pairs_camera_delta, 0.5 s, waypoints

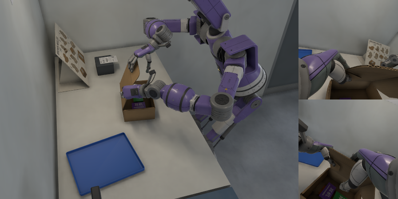R -48 -152 1458, -15 90 40, -94 0 -35, 69, tips 15 6 125, 21 90 125, 4 90 125, -12 88 121. L -109 -53 1430, -22 -6 97, 96 -17 21, 3, tips 9 -32 124, 19 -46 122, 3 -53 124, -12 -57 122. Base. Camera 1063, 0 -77 -64

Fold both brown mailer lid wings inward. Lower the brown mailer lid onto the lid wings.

R: position x=-27 y=-16 z=-35 rotation rx=+4.4 ry=+7.6 rz=+4.2 grip=-9 thumb thumb_x=+0 thumb_y=+0 thumb_z=+0 index index_x=+0 index_y=-10 index_z=+0 middle middle_x=+0 middle_y=-8 middle_z=+0 ring ring_x=+0 ring_y=+0 ring_z=+1 | L: position x=-7 y=-1 z=-3 rotation rx=+0.6 ry=+0.2 rz=+0.0 grip=-3 thumb thumb_x=+15 thumb_y=-45 thumb_z=-24 index index_x=+1 index_y=+10 index_z=-5 middle middle_x=+3 middle_y=+14 middle_z=-8 ring ring_x=+1 ring_y=+10 ring_z=-4 | base forward=+0 left=+0 turn_left=+0.0
